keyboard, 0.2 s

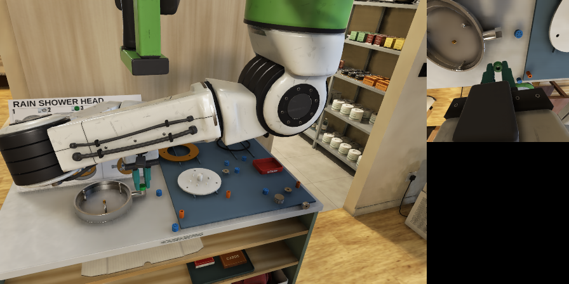R -179 519 681, 0 100 0, 90 0 43, 20. Base. Camera 1463, 3 47 88, 100 -7 0

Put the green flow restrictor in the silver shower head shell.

> a45 f3 w2 x4
